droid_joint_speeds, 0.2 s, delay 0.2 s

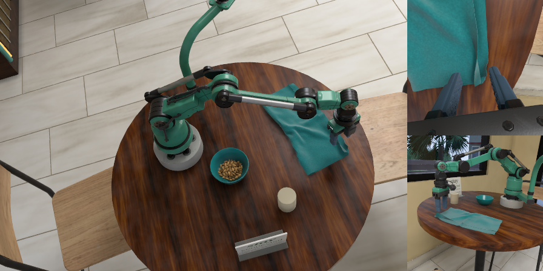R joints -28 63 109 0 91 58, 410 218 798, -1 -1 -100, 50 87 -1, 36. Camera 560 -387 1866, -39 35 -85, 84 52 -17

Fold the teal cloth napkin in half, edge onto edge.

[0.00, 0.11, 0.11, 0.00, 0.00, 0.00, 0.75]
